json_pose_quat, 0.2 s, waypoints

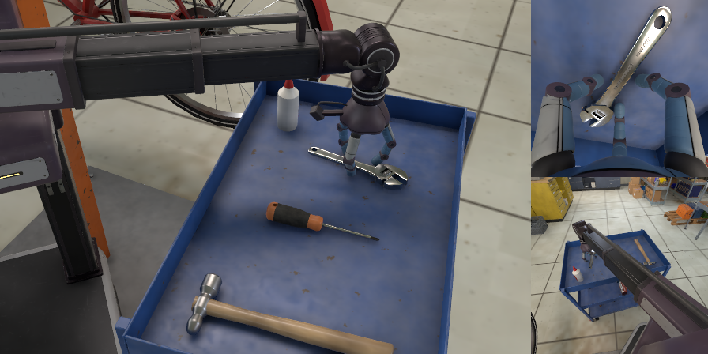R 244 767 820, 1 0 -100, -66 75 0, 53, tips 0 -35 146, 30 17 146, -30 17 147. Camera 1003 281 1591, -68 26 -68, 35 94 1
{"arm": {"position": [0.244, 0.767, 0.820], "rotation": [0.003, -0.352, 0.936, 0.000], "gripper": 0.053, "thumb": [0.000, -0.035, 0.146], "index": [0.030, 0.017, 0.146], "middle": [-0.030, 0.017, 0.147]}}

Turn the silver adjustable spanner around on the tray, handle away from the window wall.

{"arm": {"position": [0.243, 0.763, 0.820], "rotation": [0.003, -0.351, 0.936, 0.000], "thumb": [0.000, -0.035, 0.147], "middle": [-0.031, 0.018, 0.147]}}
